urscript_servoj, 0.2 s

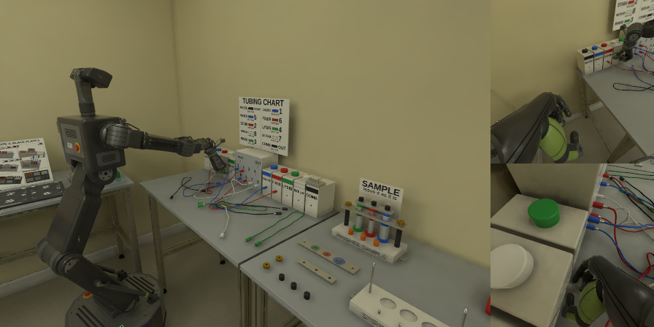R joints 72 20 -78 47 49 -77 151, 691 -247 895, 53 24 -82, -25 -87 -42, 11, tips 18 28 107, 18 63 108, 6 45 64, -10 43 57, -22 41 52. L joints 65 80 -66 108 104 -50 13, 453 291 1038, -13 -41 -90, -96 29 1, 17, tips 17 -25 106, 17 -70 108, 6 -43 74, -10 -41 66, -21 -39 60. Torso joints 472. Base. Camera -568 -1357 1445, 77 57 -28, 59 -81 -1
servoj([1.2555, 0.3481, -1.3684, 0.8190, 0.8490, -1.3508, 2.6272]) # right
rq_move(225) # right
set_thumb([0.018, 0.028, 0.107]) # right
set_index([0.018, 0.063, 0.108]) # right
set_middle([0.006, 0.045, 0.064]) # right
set_ring([-0.010, 0.043, 0.057]) # right
set_little([-0.022, 0.041, 0.052]) # right
servoj([1.1378, 1.3991, -1.1520, 1.8867, 1.8098, -0.8758, 0.2204]) # left
rq_move(210) # left
set_thumb([0.017, -0.025, 0.106]) # left
set_index([0.017, -0.070, 0.108]) # left
set_middle([0.006, -0.043, 0.074]) # left
set_ring([-0.010, -0.041, 0.066]) # left
set_little([-0.021, -0.039, 0.060]) # left
set_torso([0.472])
set_base([0.000, 0.000, 0.0000])

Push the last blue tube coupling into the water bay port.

servoj([1.2609, 0.4232, -1.3585, 0.9610, 0.8502, -1.4134, 2.6660]) # right
rq_move(203) # right
set_thumb([0.017, 0.024, 0.107]) # right
set_index([0.017, 0.069, 0.108]) # right
set_middle([0.006, 0.045, 0.070]) # right
set_ring([-0.010, 0.041, 0.064]) # right
set_little([-0.021, 0.039, 0.058]) # right
servoj([1.1389, 1.3290, -1.1956, 2.0380, 1.3928, -0.8141, 0.7774]) # left
rq_move(209) # left
set_thumb([0.017, -0.024, 0.107]) # left
set_base([0.000, 0.000, 0.0001])
